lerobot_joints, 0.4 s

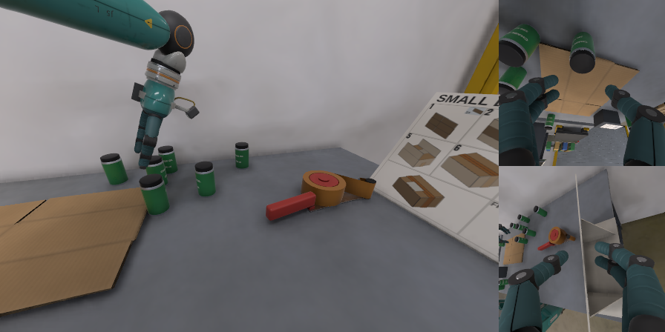R joints 68 91 -63 45 146 -82 53, 501 -585 1086, 49 53 -69, 22 -84 -49, 37, tips 0 -28 145, 12 26 147, -12 26 147. L joints 93 36 -84 57 -93 103 -113, 546 224 932, -19 36 -91, -88 -47 0, 66, tips 0 42 146, 12 -41 147, -12 -41 147. Torso joints 483. Base. Head 0 26. Camera 200 0 1070, 90 0 -44, 0 -100 0
{"right_j1.pos": 67.8, "right_j2.pos": 91.4, "right_j3.pos": -62.7, "right_j4.pos": 44.5, "right_j5.pos": 146.1, "right_j6.pos": -81.9, "right_j7.pos": 53.1, "right_grip.pos": 30, "right_thumb_x.pos": 0.0, "right_thumb_y.pos": -28.1, "right_thumb_z.pos": 145.2, "right_index_x.pos": 11.5, "right_index_y.pos": 26.1, "right_index_z.pos": 146.8, "right_middle_x.pos": -11.5, "right_middle_y.pos": 26.4, "right_middle_z.pos": 146.8, "left_j1.pos": 92.7, "left_j2.pos": 35.6, "left_j3.pos": -83.6, "left_j4.pos": 56.6, "left_j5.pos": -92.8, "left_j6.pos": 103.0, "left_j7.pos": -112.8, "left_grip.pos": 52, "left_thumb_x.pos": 0.0, "left_thumb_y.pos": 42.2, "left_thumb_z.pos": 145.5, "left_index_x.pos": 11.5, "left_index_y.pos": -40.6, "left_index_z.pos": 146.7, "left_middle_x.pos": -11.5, "left_middle_y.pos": -40.6, "left_middle_z.pos": 146.7, "t1.pos": 483.0, "forward.pos": 0.0, "left.pos": 0.0, "turn_left.pos": 0.0, "pan.pos": -0.1, "tilt.pos": 25.9}

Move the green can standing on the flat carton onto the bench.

{"right_j1.pos": 67.8, "right_j2.pos": 91.5, "right_j3.pos": -62.7, "right_j4.pos": 44.6, "right_j5.pos": 146.1, "right_j6.pos": -81.9, "right_j7.pos": 53.1, "right_grip.pos": 30, "right_thumb_x.pos": 0.0, "right_thumb_y.pos": -27.8, "right_thumb_z.pos": 145.2, "right_index_x.pos": 11.5, "right_index_y.pos": 26.3, "right_index_z.pos": 146.7, "right_middle_x.pos": -11.5, "right_middle_y.pos": 26.5, "right_middle_z.pos": 146.8, "left_j1.pos": 88.7, "left_j2.pos": 32.2, "left_j3.pos": -85.1, "left_j4.pos": 53.0, "left_j5.pos": -94.8, "left_j6.pos": 98.3, "left_j7.pos": -113.1, "left_grip.pos": 52, "left_thumb_x.pos": 0.0, "left_thumb_y.pos": 42.0, "left_thumb_z.pos": 145.7, "left_index_x.pos": 11.5, "left_index_y.pos": -41.0, "left_index_z.pos": 146.7, "left_middle_x.pos": -11.5, "left_middle_y.pos": -41.0, "left_middle_z.pos": 146.7, "t1.pos": 483.0, "forward.pos": 0.0, "left.pos": 0.0, "turn_left.pos": 0.0, "pan.pos": -0.1, "tilt.pos": 25.9}
